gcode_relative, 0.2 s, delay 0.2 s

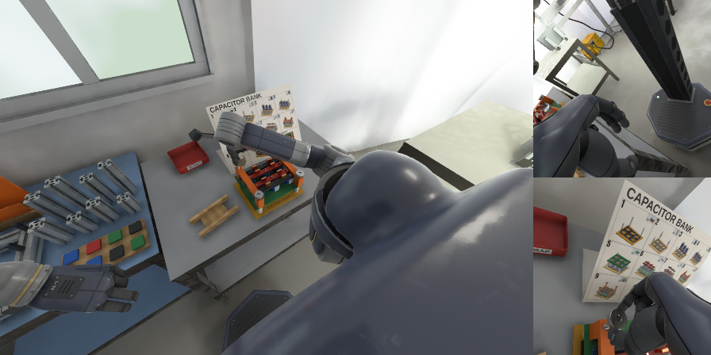R 511 -291 167, 2 3 -100, 75 -66 -1, 14, tips 15 26 124, 15 65 125, 7 45 63, -10 43 56, -22 42 51. L 339 168 162, 0 0 -100, 68 74 0, 40, tips 15 -19 124, 24 -74 125, 6 -74 126, -10 -40 66, -21 -39 60. Base. Head -43 51. Camera 90 -52 636, 46 -43 -78, -68 -73 0

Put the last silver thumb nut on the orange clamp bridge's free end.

T1 G91 G1 X-0.7 Y-0.6 Z-2.9 A0.0 B0.0 C0.0 S0.3
T2 G91 G1 X0.0 Y0.0 Z0.0 A0.0 B0.0 C0.0 S39.9
